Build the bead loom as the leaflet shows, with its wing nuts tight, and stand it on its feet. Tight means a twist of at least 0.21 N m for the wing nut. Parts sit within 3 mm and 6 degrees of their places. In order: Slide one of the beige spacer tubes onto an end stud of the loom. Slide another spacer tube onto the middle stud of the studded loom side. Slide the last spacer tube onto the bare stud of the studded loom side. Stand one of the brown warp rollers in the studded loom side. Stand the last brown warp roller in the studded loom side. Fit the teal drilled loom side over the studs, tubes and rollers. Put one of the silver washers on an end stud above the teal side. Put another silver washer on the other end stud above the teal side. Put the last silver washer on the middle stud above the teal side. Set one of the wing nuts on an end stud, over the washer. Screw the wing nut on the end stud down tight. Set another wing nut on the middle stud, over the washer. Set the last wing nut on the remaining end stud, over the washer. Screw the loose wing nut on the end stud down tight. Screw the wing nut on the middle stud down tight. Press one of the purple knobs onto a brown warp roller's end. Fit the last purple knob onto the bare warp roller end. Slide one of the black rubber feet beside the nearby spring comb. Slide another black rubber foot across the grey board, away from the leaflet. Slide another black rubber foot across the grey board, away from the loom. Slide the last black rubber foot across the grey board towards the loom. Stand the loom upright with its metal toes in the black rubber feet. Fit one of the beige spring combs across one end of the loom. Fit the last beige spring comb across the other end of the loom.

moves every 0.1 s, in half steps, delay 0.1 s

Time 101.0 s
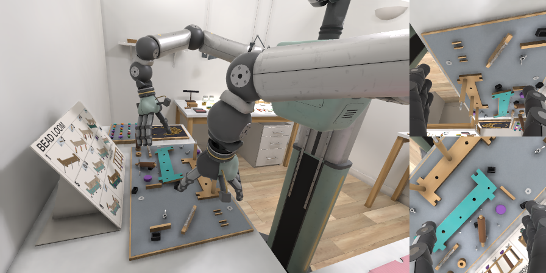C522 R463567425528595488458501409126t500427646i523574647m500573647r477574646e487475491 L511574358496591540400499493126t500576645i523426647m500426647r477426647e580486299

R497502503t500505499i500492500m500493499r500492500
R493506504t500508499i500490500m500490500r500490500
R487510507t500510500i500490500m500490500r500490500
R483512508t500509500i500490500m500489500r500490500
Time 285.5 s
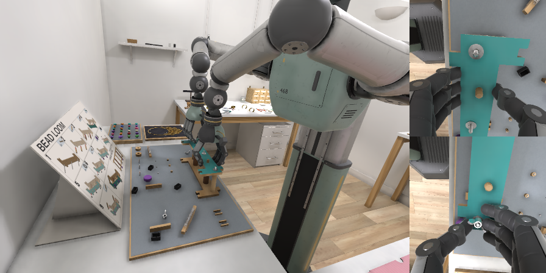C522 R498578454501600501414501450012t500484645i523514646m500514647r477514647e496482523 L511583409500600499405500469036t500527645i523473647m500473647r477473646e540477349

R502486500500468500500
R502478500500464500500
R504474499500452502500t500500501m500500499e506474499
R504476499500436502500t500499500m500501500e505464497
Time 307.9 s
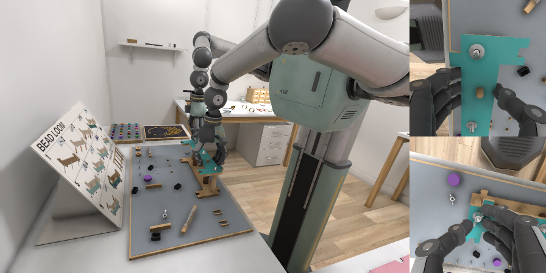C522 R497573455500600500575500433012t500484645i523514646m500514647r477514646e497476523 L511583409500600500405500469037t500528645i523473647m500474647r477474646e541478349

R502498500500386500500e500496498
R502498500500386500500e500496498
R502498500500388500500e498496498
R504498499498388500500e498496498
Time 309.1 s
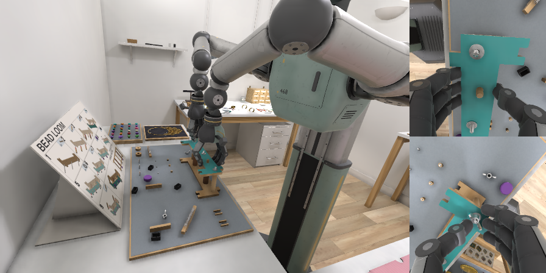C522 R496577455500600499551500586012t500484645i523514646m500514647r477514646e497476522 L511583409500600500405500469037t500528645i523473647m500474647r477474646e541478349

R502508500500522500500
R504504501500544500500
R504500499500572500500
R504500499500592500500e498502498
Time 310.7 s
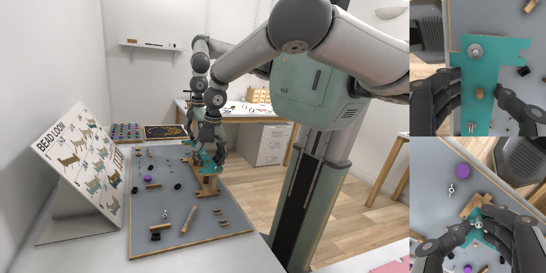C522 R497579455499600499587500451013t500484645i523514646m500514647r477514646e496480523 L511583409500600500405500470037t500528645i523473647m500474647r477473646e540477349

hold
hold
hold
hold
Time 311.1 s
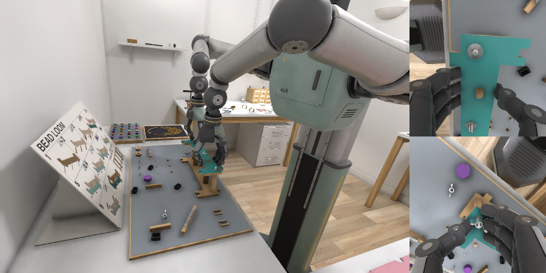C522 R496578455500600499587500451013t500484645i523514646m500514647r477514646e496480523 L511583409500600500405500469037t500528645i523473647m500473647r477473646e540477349

hold
hold
hold
hold
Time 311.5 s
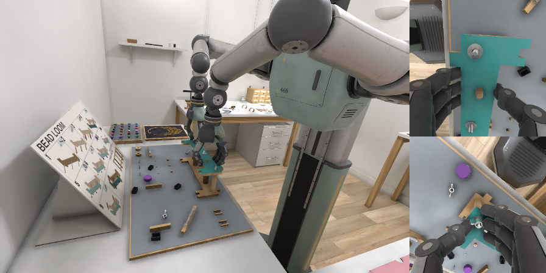C522 R496578455499600499587500451013t500484645i523514646m500514647r477514646e496480523 L511583409500600500405500469037t500528645i523473647m500473647r477473646e540477349

hold
hold
hold
R502500500502540500500
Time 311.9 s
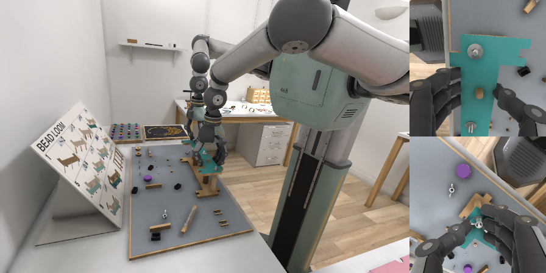C522 R496578455499600499587500451013t500484645i523514646m500515647r477514646e496480523 L511583409500600500405500470037t500528645i523473647m500473647r477473646e540477349

R502500500502578500500
R504500499500592500500e500502500
R504500501500594500500e502500500
R502500502500596500500e500502500
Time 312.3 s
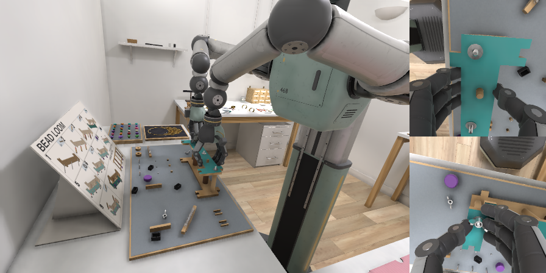C522 R497578455500600500550500413013t500484645i523514646m500514647r477515647e496480523 L511583409500600500405500470037t500528645i523474647m500474647r477474646e540477349

R502500502502588500500
R502500500502556500500
R502500500500520500500
hold
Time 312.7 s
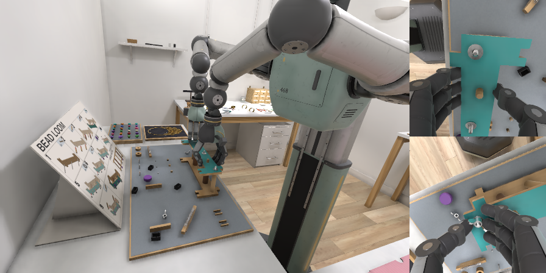C522 R497578455500600501502501400012t500484645i523514646m500514647r477514646e496480523 L511583409500600500405500470037t500528645i523474647m500474647r477474646e540477349

hold
hold
hold
hold
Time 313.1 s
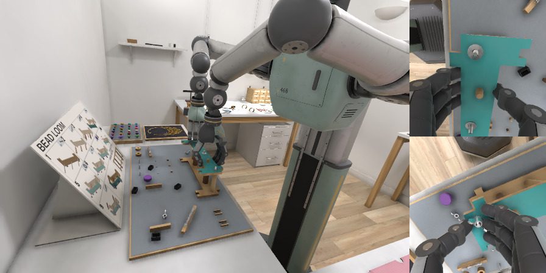C522 R497578455500600500501500400013t500484645i523514646m500514647r477514646e496481523 L511583409500600500405500469037t500528645i523473647m500474647r477473646e540477349

hold
hold
hold
hold
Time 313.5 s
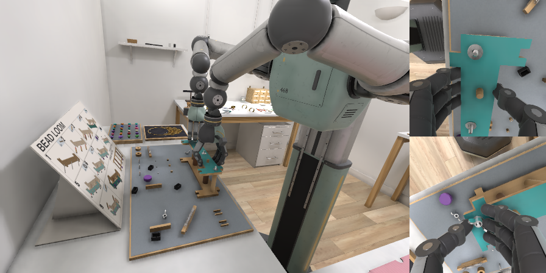C522 R497578455500600500501500400013t500484645i523514646m500514647r477514646e496481523 L511583409500600500405500469037t500528645i523473647m500474647r477473646e540477349

hold
hold
R502500500502540500500
R504500499502578500500
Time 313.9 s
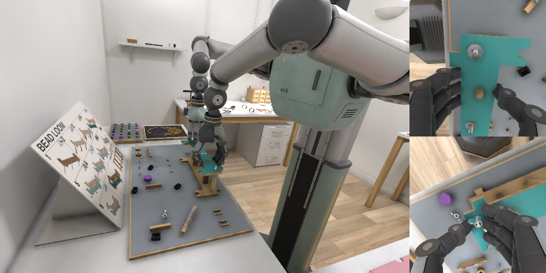C522 R497578455500600501490501401012t500484645i523514646m500514647r477514646e496481523 L511583409500600500405500469037t500528645i523473647m500474647r477474646e540477349

R504500499500592500500e500502500
R502500502500596500500e502500502
R502500502500596500500e500504500
R502500502502590500500e498506498
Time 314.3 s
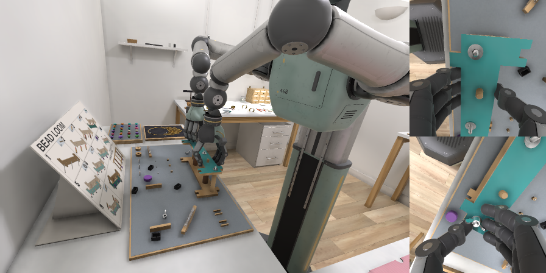C522 R498578455500600500435500424012t500484645i523514646m500514647r477514646e496481523 L511583409500600500405500470037t500528645i523474647m500474647r477473646e540478349

R502500500502556500500e497502497
R503502497500522500500e498502498
R503500497
hold
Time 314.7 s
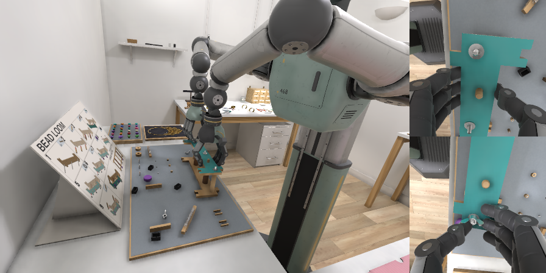C522 R498578455501600500415501448013t500483645i523513646m500514647r477514646e496482523 L511583409501600499404500471037t500528645i523474647m500473647r477473646e541477349

hold
hold
hold
hold
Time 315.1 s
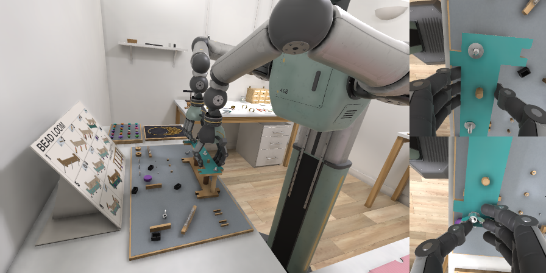C522 R497578455500600501414501450012t500484645i523514646m500514647r477514647e496482523 L512583408500600499404500471037t500528645i523474647m500473647r477473646e541477349

hold
hold
hold
hold
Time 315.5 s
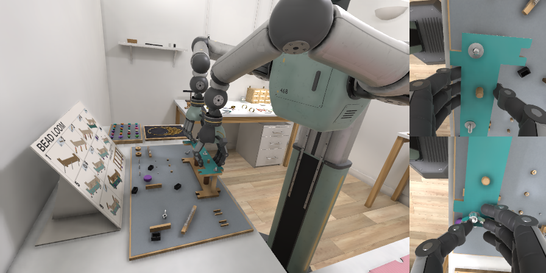C522 R497578455500600501413501450012t500484645i523514646m500514647r477514647e496482523 L512583408500600500404500471037t500528645i523474647m500473647r477473646e541477349

hold
hold
hold
hold
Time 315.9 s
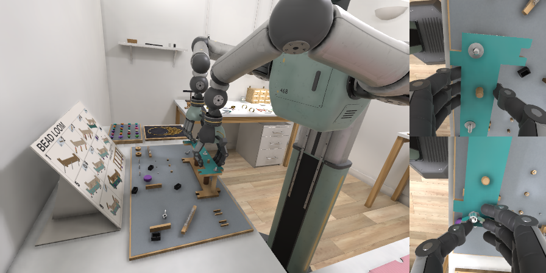C522 R497578455500600501413501450012t500484645i523514646m500514647r477514647e496482523 L512583408500600499404500471037t500528645i523474647m500473647r477473646e541477349

hold
hold
hold
hold
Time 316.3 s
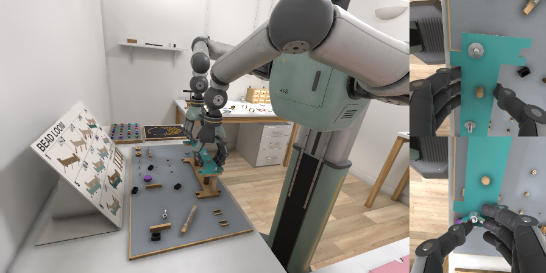C522 R497579455500600501413501450012t500484645i523514646m500514647r477514647e496482523 L512583408500600500404500471037t500528645i523473647m500473647r477473646e541477349

hold
hold
hold
hold
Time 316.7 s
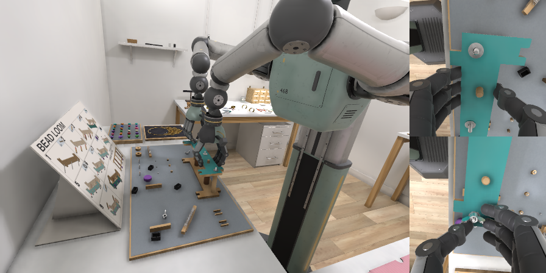C522 R497579455500600501413501450012t500484645i523514646m500514647r477514647e496482523 L512583408500600500404500471037t500528645i523473647m500473647r477473646e541477349

hold
hold
hold
hold
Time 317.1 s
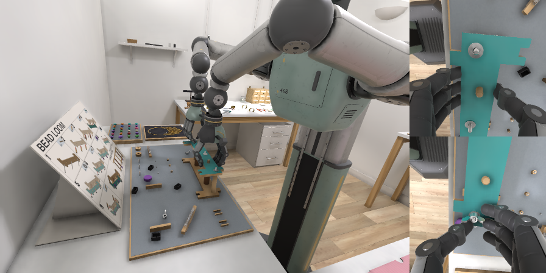C522 R497579455500600501413501450012t500484645i523514646m500514647r477514647e496482523 L512583408500600500404500471037t500528645i523473647m500473647r477473646e541477349

hold
hold
hold
hold
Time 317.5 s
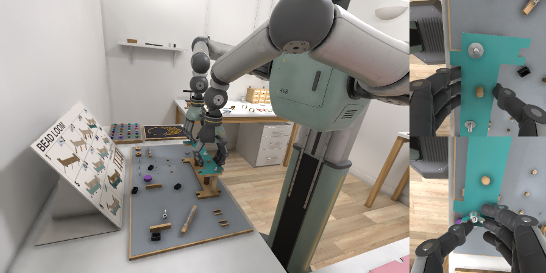C522 R497579455501600501413501450012t500485645i523514646m500514647r477514647e496482523 L512583408500600500404500471037t500528645i523473647m500473647r477473646e541477349

hold
hold
hold
hold
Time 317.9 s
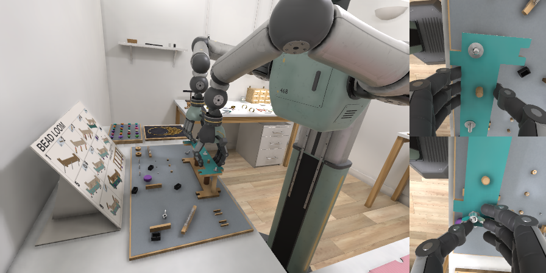C522 R497579455500600501413501450012t500485645i523514646m500514647r477514647e496482523 L512583408500600500404500471037t500528645i523473647m500473647r477473646e541477349

hold
hold
hold
hold
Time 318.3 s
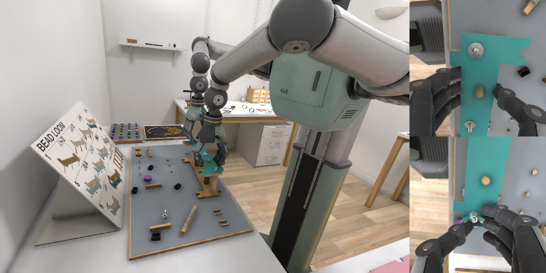C522 R497579455500600501413501450012t500485645i523514646m500514647r477514647e496482523 L512583408500600499404500471037t500528645i523473647m500473647r477473646e541477349

hold
hold
hold
hold
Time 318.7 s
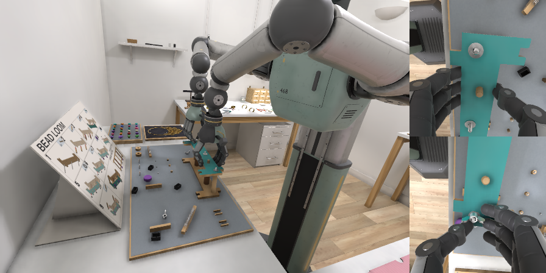C522 R497579455500600501413501450012t500485645i523514646m500514647r477514647e496482523 L512583408500600500404500471037t500528645i523473647m500473647r477473646e541477349

hold
hold
hold
hold
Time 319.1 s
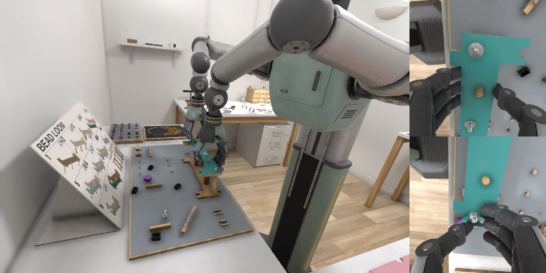C522 R497579455500600501413501450012t500485645i523514646m500514647r477514647e496482523 L512583408500600500404500471037t500528645i523473647m500473647r477473646e541477349

hold
hold
hold
hold
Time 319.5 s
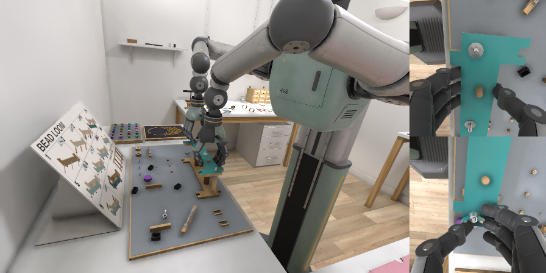C522 R497579455500600501413501450012t500485645i523514646m500514647r477514647e496482523 L512583408500600499404500471037t500528645i523473647m500473647r477473646e541477349

hold
hold
hold
hold
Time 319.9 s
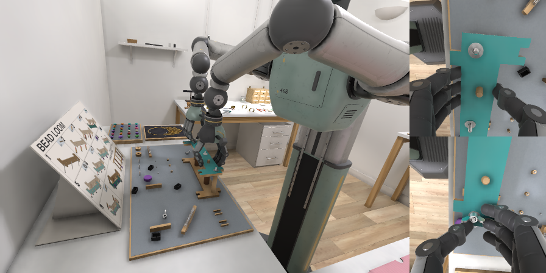C522 R497579455500600501413501450012t500485645i523514646m500514647r477514647e496482523 L512583408500600500404500471037t500528645i523473647m500473647r477473646e541477349

hold
hold
hold
hold
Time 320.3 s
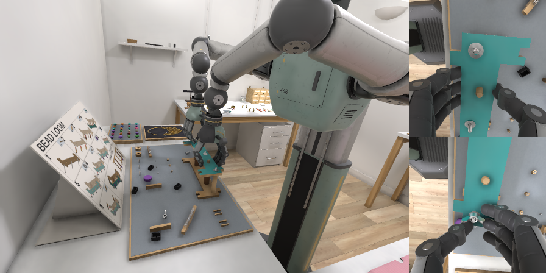C522 R497579455501600501413501450012t500485645i523514646m500514647r477514647e496482523 L512583408500600499404500471037t500528645i523473647m500473647r477473646e541477349

hold
hold
hold
hold
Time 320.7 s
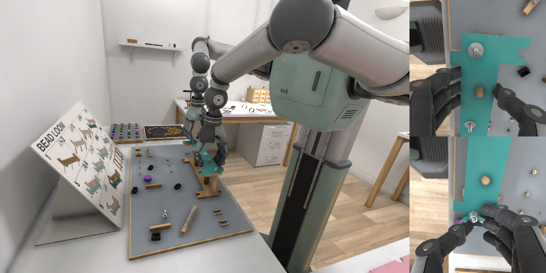C522 R497579455500600501413501450012t500485645i523514646m500514647r477514647e496482523 L512583408500600499404500471037t500528645i523473647m500473647r477473646e541477349

hold
hold
hold
hold
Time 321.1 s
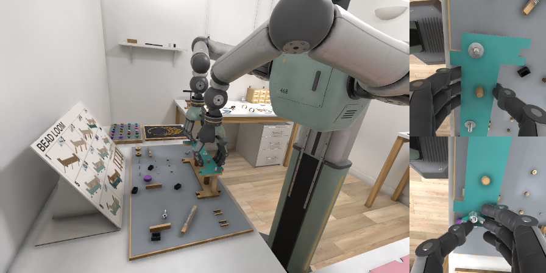C522 R497579455500600501413501450012t500485645i523514646m500514647r477514647e496482523 L512583408500600499404500471037t500528645i523473647m500473647r477473646e541477349

hold
hold
hold
hold
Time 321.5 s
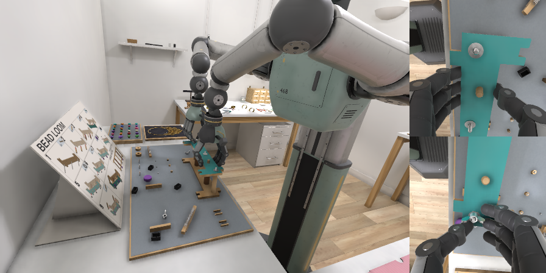C522 R497579455500600501413501450012t500485645i523514646m500514647r477514647e496482523 L512583408500600499404500471037t500528645i523473647m500473647r477473646e541477349

hold
hold
hold
hold
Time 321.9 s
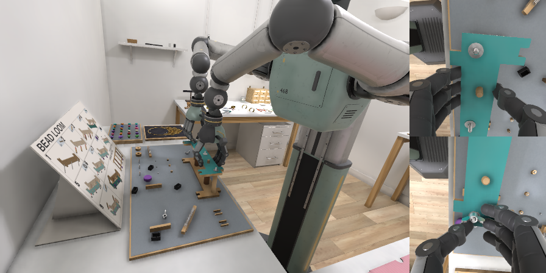C522 R497579455501600501413501450012t500485645i523514646m500514647r477514647e496482523 L512583408500600500404500471037t500528645i523473647m500473647r477473646e541477349

hold
hold
hold
hold
